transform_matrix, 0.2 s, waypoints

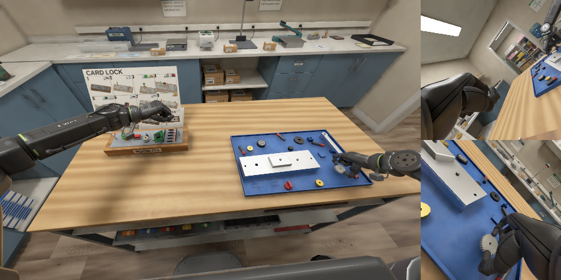R 394 -555 22, 0 0 -100, 98 18 0, 19, tips 14 17 91, 14 60 92, 5 38 54, -8 35 48, -18 34 44. L 596 106 171, 29 -62 -73, -24 69 -68, 0, tips 29 -54 85, 17 -35 54, 4 -34 54, -8 -32 49, -19 -32 46. Base. Head -5 48. Camera 132 -8 543, 67 -6 -74, -9 -100 0
right matrix: -0.177 0.984 0.000 0.394 0.984 0.177 0.003 -0.555 0.002 0.001 -1.000 0.022; gripper: 0.019; thumb: 0.014 0.017 0.091; index: 0.014 0.060 0.092; middle: 0.005 0.038 0.054; ring: -0.008 0.035 0.048; little: -0.018 0.034 0.044
left matrix: -0.925 -0.242 0.292 0.596 -0.375 0.692 -0.617 0.106 -0.052 -0.680 -0.731 0.171; gripper: 0.000; thumb: 0.029 -0.054 0.085; index: 0.017 -0.035 0.054; middle: 0.004 -0.034 0.054; ring: -0.008 -0.032 0.049; little: -0.019 -0.032 0.046
base: 0.000 0.000 0.000
head: -0.086 0.838

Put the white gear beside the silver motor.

right matrix: -0.176 0.984 0.000 0.396 0.984 0.176 0.003 -0.550 0.003 0.000 -1.000 0.041; gripper: 0.004; thumb: 0.013 0.020 0.089; index: 0.015 0.055 0.090; ring: -0.008 0.035 0.049
left matrix: -0.925 -0.242 0.292 0.596 -0.375 0.691 -0.618 0.106 -0.052 -0.681 -0.730 0.171; thumb: 0.029 -0.055 0.085; index: 0.017 -0.035 0.053; ring: -0.008 -0.032 0.050; little: -0.018 -0.031 0.046
